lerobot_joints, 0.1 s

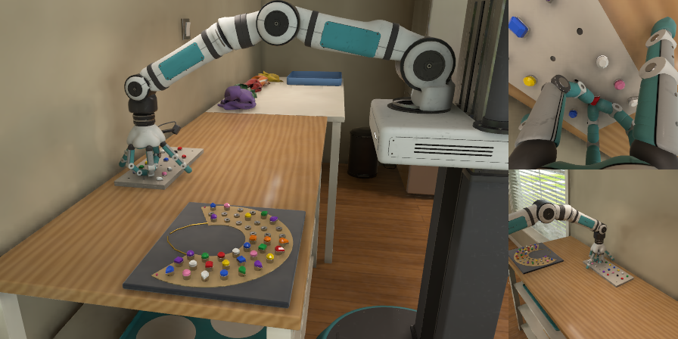R joints -1 69 50 0 61 -86, 778 11 15, 0 0 -100, 6 100 0, 8, tips 0 -12 131, 108 -35 134, 8 10 132, -7 9 132, -109 -36 133. Torso joints 672. Base. Camera 257 1076 444, 18 -92 -34, -98 -19 -1
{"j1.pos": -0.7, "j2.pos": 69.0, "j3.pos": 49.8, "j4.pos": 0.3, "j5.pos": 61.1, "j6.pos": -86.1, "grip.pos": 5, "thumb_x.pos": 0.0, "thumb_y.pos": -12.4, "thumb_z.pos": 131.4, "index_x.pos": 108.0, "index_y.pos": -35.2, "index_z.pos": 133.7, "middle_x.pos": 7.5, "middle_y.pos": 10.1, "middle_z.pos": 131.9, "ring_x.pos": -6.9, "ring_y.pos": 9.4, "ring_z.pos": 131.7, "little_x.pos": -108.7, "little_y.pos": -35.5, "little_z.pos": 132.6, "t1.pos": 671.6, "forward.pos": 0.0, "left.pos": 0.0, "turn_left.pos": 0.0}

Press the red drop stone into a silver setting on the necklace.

{"j1.pos": -0.7, "j2.pos": 68.9, "j3.pos": 49.9, "j4.pos": 0.3, "j5.pos": 61.2, "j6.pos": -86.1, "grip.pos": 0, "thumb_x.pos": 0.0, "thumb_y.pos": -1.6, "thumb_z.pos": 122.4, "index_x.pos": 102.0, "index_y.pos": -33.1, "index_z.pos": 138.2, "middle_x.pos": 0.9, "middle_y.pos": 1.3, "middle_z.pos": 123.5, "ring_x.pos": -0.3, "ring_y.pos": 0.6, "ring_z.pos": 123.4, "little_x.pos": -102.9, "little_y.pos": -33.6, "little_z.pos": 137.4, "t1.pos": 671.6, "forward.pos": -0.1, "left.pos": 0.0, "turn_left.pos": 0.0}
